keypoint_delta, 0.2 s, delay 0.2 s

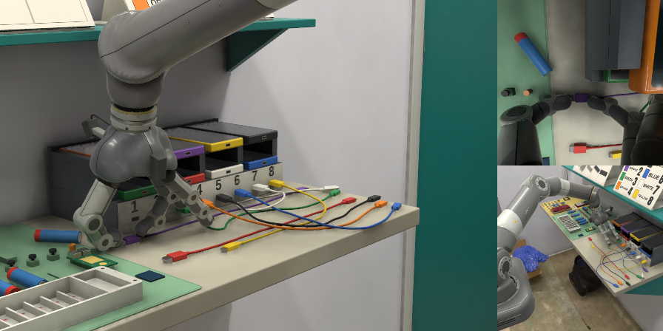R -171 343 1081, -10 97 23, 72 -9 69, 25, tips 0 -26 158, 30 120 161, 0 22 160, -30 118 162. Camera 352, 0 22 98, 100 1 0

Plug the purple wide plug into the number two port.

R500496500510498509489501489t500503499i500489508m500496498r500487509
